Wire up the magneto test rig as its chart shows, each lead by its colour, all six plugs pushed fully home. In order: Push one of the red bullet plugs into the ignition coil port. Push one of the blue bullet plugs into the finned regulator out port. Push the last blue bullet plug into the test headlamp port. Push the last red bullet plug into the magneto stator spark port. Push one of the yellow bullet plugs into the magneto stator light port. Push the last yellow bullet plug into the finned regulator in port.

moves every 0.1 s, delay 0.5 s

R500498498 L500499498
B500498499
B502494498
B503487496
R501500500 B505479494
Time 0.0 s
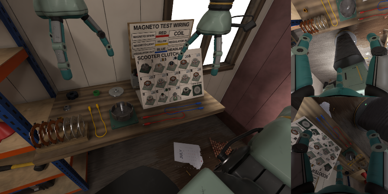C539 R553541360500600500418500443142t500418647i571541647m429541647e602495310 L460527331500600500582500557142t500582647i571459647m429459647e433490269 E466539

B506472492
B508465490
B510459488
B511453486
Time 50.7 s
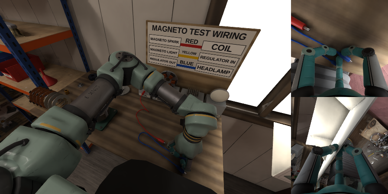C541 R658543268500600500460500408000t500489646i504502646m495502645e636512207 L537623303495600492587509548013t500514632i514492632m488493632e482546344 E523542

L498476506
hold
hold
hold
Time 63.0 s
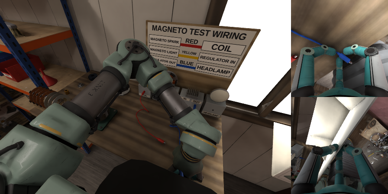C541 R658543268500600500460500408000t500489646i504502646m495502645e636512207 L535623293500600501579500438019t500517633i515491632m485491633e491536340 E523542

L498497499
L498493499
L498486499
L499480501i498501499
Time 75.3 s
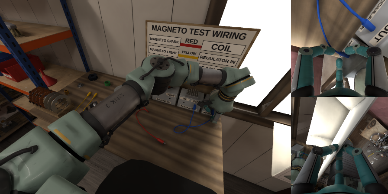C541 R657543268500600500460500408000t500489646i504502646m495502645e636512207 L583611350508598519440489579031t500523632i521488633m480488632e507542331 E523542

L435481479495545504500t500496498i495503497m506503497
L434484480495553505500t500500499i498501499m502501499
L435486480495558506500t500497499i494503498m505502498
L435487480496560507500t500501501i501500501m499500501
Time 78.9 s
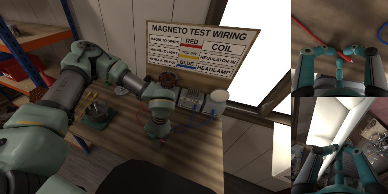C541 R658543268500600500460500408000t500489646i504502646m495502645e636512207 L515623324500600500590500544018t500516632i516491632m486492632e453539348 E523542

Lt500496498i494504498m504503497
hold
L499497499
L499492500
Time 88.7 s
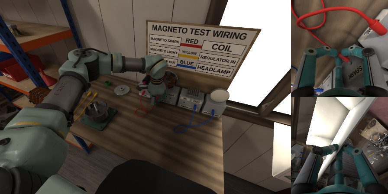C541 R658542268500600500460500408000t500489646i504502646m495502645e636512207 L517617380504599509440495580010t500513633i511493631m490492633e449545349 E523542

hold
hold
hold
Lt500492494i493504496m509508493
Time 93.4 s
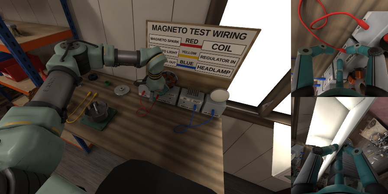C541 R658543268500600500460499408000t500489646i504502646m495502645e636512207 L512604377508598519440489579033t500525632i520488633m477488632e439537346 E523542

L430494507495495502500t500498500i499500500m502501500
L431493510495495502500t500499499i496502498m503501499
L431491512495495502500t500499501i500500501m501500501
L432489515495495502500t500499499i498502499m503502499
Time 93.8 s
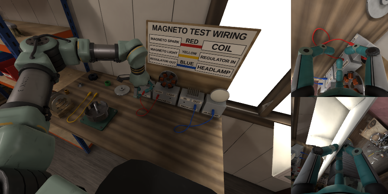C541 R658542268500600500460500408000t500489646i504502646m495502645e636512207 L489599377507598518439491578027t500522632i518489632m481489632e421534341 E523542

L432488517494494502500t500499501i500500501m500501501
L433487520494494502500t500499499i498502499m502502499
L435487522494494502500t500501501i501499501m499500501
L435490524495495502500t500500501e494494494
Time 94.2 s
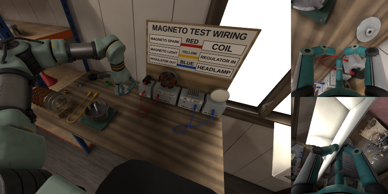C541 R658542268500600500460500408000t500489646i504502646m495502645e636512207 L469597380505599513435493576023t500520632i516490631m483490632e406535334 E523542

L436496524495495502500t500500501i501499501m499499501
L440508522496496502500
L449520519497496502500
L464529513
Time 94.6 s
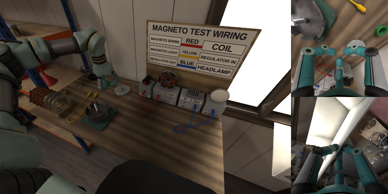C541 R658542268500600500460500408000t500489646i504502646m495502645e637512207 L448593386503600507430497572021t500519632i515491632m484491632e399535329 E523542

L479529508499498501500
L491521503
hold
hold
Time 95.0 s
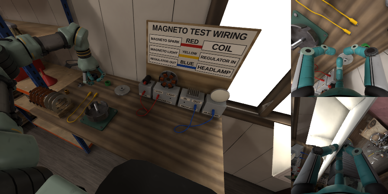C541 R658542268500600500460500408000t500489646i504502646m495502645e637512207 L428595393501600501427500568022t500519633i517490633m483491633e398535328 E523542

hold
hold
hold
hold
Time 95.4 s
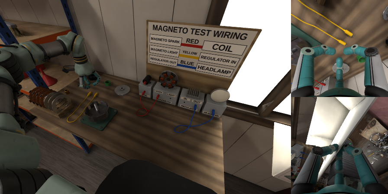C541 R658542268500600500460500408000t500489646i504502646m495502645e637512207 L423603395500600500426500567022t500519633i517490633m483491633e398538329 E523542

L500498499
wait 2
L500508498500500502500
L501519497501501504500
L501531496501501507500
L501537496502502508500
L500538497502501507500
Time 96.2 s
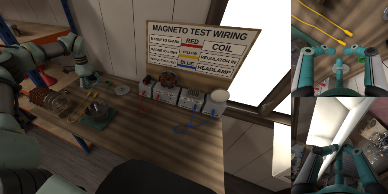C541 R658542268500600500460500408000t500489646i504502646m495502645e637512207 L423603395500600500426500567022t500519633i517490633m483491633e398538329 E523542

L500536497
L499529498501500502500
L499521498
L499512499
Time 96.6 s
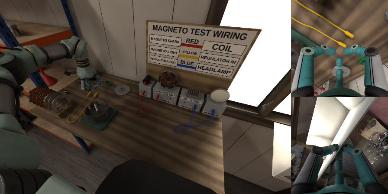C541 R658542268500600500460500408000t500489646i504502646m495502645e637512207 L423609395495600501426496568022t500519633i517490633m483491633e399541329 E523542

hold
hold
hold
Lt500494500i496502501m504502500
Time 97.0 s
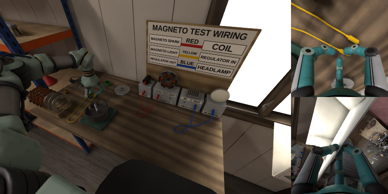C541 R658542268500600500460500408000t500489646i504502646m495502645e637512207 L423621394490599502427491568022t500519633i517490633m483491633e399546330 E523542

hold
Lm505503500
Lt500495500i501499500m505503500
Lt500500499m505503500
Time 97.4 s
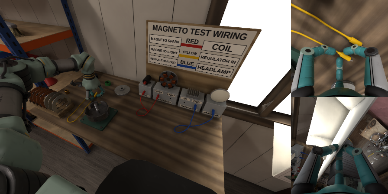C541 R658542268500600500460500408000t500489646i504502646m495502645e637512207 L423623394490599502427491568022t500519633i517491632m483491633e399546331 E523542

Lt500498498i496502498m503502498
Lt500497497i493504497m505503496
hold
L499498499t500496498
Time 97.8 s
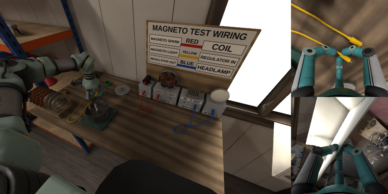C541 R658542268500600500460500408000t500489646i504502646m495502645e637512207 L423623394490599502427491568014t500514633i515492633m487493633e399546331 E523542

L499495499
L500489499
L501483499
L503477498
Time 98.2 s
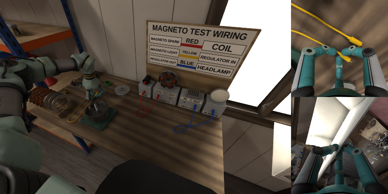C541 R658542268500600500460500408000t500489646i504502646m495502645e636512207 L423623394490599502427491568011t500514632i512494631m489493633e399546331 E523542

L505473498
L505476497
L504484498
hold
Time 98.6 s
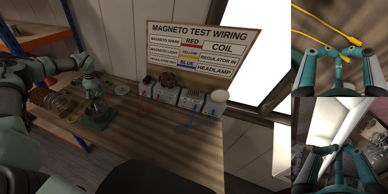C541 R658542268500600500460500408000t500489646i504502646m495502645e637512207 L423621394490599502427491568008t500513632i510495630m490492632e399545330 E523542

hold
hold
L501484500
L504469501
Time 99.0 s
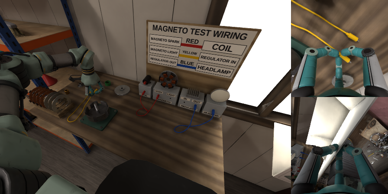C541 R658542268500600500460500408000t500489646i504502646m495502645e637512207 L425614394490599502427491568008t500513632i510495630m490492632e399542330 E523542

L507450503500501500500
L509439503500502499500e511470502
L509432503e513465501
L509428502501502499500
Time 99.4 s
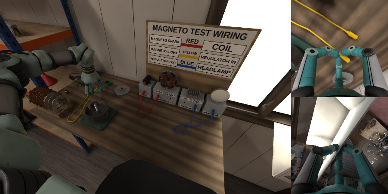C541 R658542268500600500460499408000t500489646i504502646m495502645e637512207 L425613394490599502427491568008t500513632i510495630m490492632e399542330 E523542

L510427502501502499500
L511428501501502499500
L519430498500502498500
L528436494500502498500
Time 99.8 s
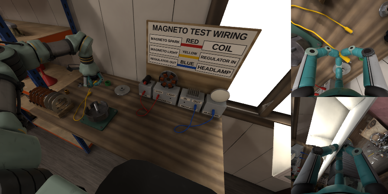C541 R658542268500600500460500408000t500489646i504502646m495502645e637512207 L428596395491600503428491569008t500513632i510495630m490492632e401534330 E523542

L543450488500502498500
L554467482501503499500
L562487476501503499500
L565501473501503499500
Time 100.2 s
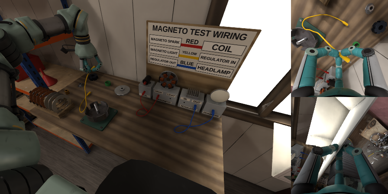C541 R658543268500600500460500408000t500489646i504502646m495502645e637512207 L432573396492600504430492570008t500513632i509495630m490492632e406522330 E523542

L565511472501502498500
L564516472500502497500
L562519471500502497500
L561522470500503497500
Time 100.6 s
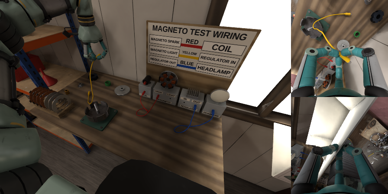C541 R658543268500600500460500408000t500489646i504502646m495502645e637512207 L447560392494600505431492572008t500513632i509495630m490492632e413514330 E523542

L560526469
L559529468501503498500
L557533468501503498500
L555535468501503497500
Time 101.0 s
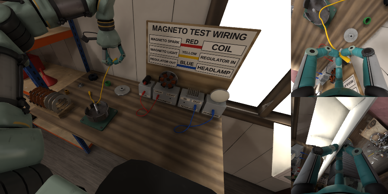C541 R658543268500600500460499408000t500489646i504502646m495502645e637512207 L469564383496600506433493574008t500513632i509495630m490492632e418516334 E523542

L553538468
L552540469500502497500
L550543471500502497500e538523514
L548546473500503497500e539526513
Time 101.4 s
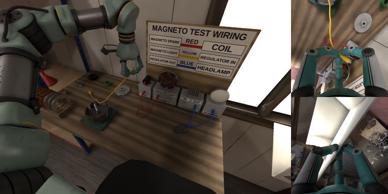C541 R658543268500600500460500408000t500489646i504502646m495502645e636512207 L488573373497600507435493576008t500513632i509495630m490492632e426520339 E523542

L545549476
L542553480501502498500
L538554492501502498500
L535553505
